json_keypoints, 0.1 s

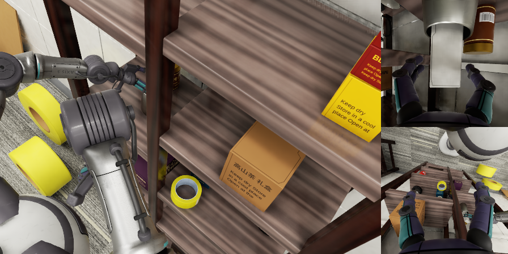R 173 -88 242, 0 0 -100, -31 95 0, 83, tips 0 -50 96, 8 49 97, -8 49 97. L 537 192 -10, 77 -41 -49, 48 87 3, 62, tips 0 38 96, 8 -36 97, -8 -35 97. Camera 67 -277 705, 49 31 -82, 65 -75 10
{"right": {"points": [172.9, -88.3, 361.7, 189.0, -137.2, 241.6, 157.2, -39.0, 241.7], "thumb": [0.0, -49.8, 96.1], "index": [7.6, 49.0, 96.9], "middle": [-7.6, 49.0, 96.9]}, "left": {"points": [444.6, 240.6, 48.8, 556.6, 227.2, -9.0, 517.0, 156.0, -11.6], "thumb": [0.0, 37.6, 95.6], "index": [7.6, -35.6, 97.0], "middle": [-7.6, -34.9, 96.8]}}

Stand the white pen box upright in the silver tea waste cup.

{"right": {"points": [172.5, -88.4, 361.7, 188.6, -137.2, 241.6, 156.8, -39.0, 241.8]}, "left": {"points": [425.1, 251.8, 56.1, 539.5, 242.7, -1.5, 495.2, 162.9, -4.5], "thumb": [0.0, 41.5, 96.6], "index": [7.6, -40.6, 96.8], "middle": [-7.6, -40.4, 96.7]}}
